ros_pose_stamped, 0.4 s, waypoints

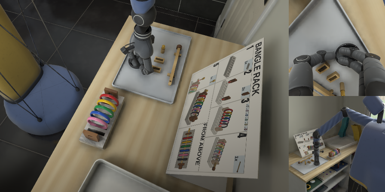R 732 32 8, 0 0 -100, -78 62 0, 8, tips 0 -16 158, 15 15 160, -15 14 160. Base. Camera 900 -469 678, -13 48 -86, 93 36 6
pose: {position: {x: 0.7319, y: 0.0318, z: 0.0080}, orientation: {x: 0.435, y: -0.901, z: 0.000, w: 0.000}}
gripper: {position: 0.0076}
thumb: {thumb_x: 0.0000, thumb_y: -0.0156, thumb_z: 0.1582}
index: {index_x: 0.0152, index_y: 0.0146, index_z: 0.1597}
middle: {middle_x: -0.0152, middle_y: 0.0144, middle_z: 0.1599}
base: {forward: 0.0000, left: 0.0000, turn_left: 0.000}

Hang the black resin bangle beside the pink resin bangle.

pose: {position: {x: 0.7317, y: 0.0323, z: 0.0205}, orientation: {x: 0.435, y: -0.901, z: 0.000, w: 0.000}}
gripper: {position: 0.0000}
thumb: {thumb_x: 0.0000, thumb_y: -0.0142, thumb_z: 0.1569}
index: {index_x: 0.0152, index_y: 0.0126, index_z: 0.1586}
middle: {middle_x: -0.0152, middle_y: 0.0126, middle_z: 0.1586}
base: {forward: 0.0000, left: 0.0005, turn_left: 0.000}
